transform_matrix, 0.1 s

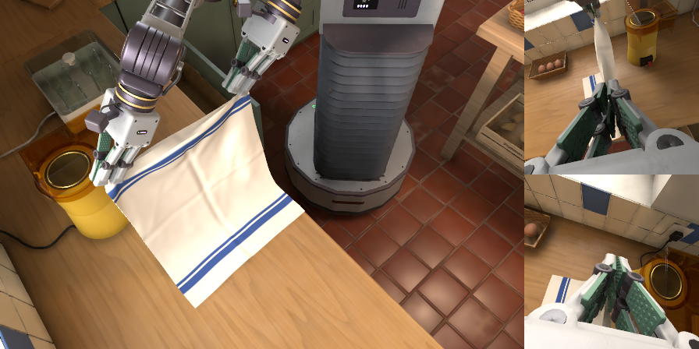R 809 -538 315, 46 -46 -76, -70 -71 1, 3. L 601 -335 323, 54 -53 -65, -70 -71 -1, 3. Camera 1156 -202 907, -52 -10 -85, -9 99 -6
right matrix: 0.544 -0.704 0.457 0.809 -0.532 -0.711 -0.460 -0.538 0.649 0.007 -0.761 0.315; gripper: 0.003
left matrix: 0.463 -0.701 0.543 0.601 -0.462 -0.713 -0.527 -0.335 0.757 -0.006 -0.654 0.323; gripper: 0.003

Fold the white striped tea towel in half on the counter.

right matrix: 0.544 -0.704 0.457 0.809 -0.532 -0.711 -0.461 -0.538 0.649 0.007 -0.761 0.309; gripper: 0.006
left matrix: 0.463 -0.701 0.543 0.600 -0.462 -0.713 -0.527 -0.335 0.757 -0.006 -0.654 0.317; gripper: 0.006
